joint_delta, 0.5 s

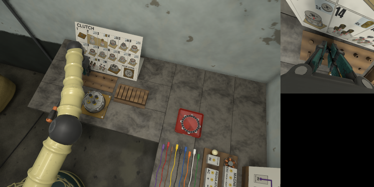R joints 111 7 50 57 -51 -74 -153, 955 -5 48, 0 0 -100, 17 -98 0, 15. Torso joints 480. Base. Camera 543 -581 1071, 37 17 -91, 41 -91 0

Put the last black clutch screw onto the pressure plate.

R612608491705490516556485 T501
